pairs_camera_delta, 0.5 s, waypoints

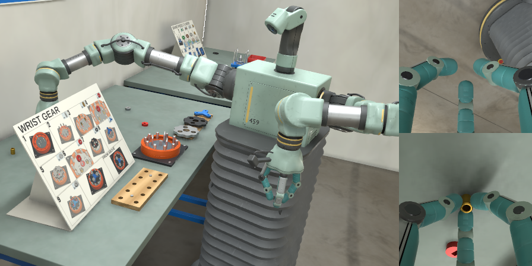R -544 17 1480, -11 91 39, 91 25 -33, 10, tips 0 -13 147, 13 7 147, -11 6 147. L 197 167 1031, -10 91 39, -76 -33 56, 21, tips 0 18 146, 16 -9 147, -16 -9 147. Base. Camera 676, 11 -91 -39

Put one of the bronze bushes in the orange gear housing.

R: position x=+3 y=-26 z=-12 grip=-10 thumb thumb_x=+0 thumb_y=+12 thumb_z=-6 index index_x=-15 index_y=-8 index_z=-9 middle middle_x=+15 middle_y=-9 middle_z=-10 | L: grip=-1 thumb thumb_x=+0 thumb_y=+0 thumb_z=+0 index index_x=+0 index_y=+0 index_z=+0 middle middle_x=-1 middle_y=+0 middle_z=+0
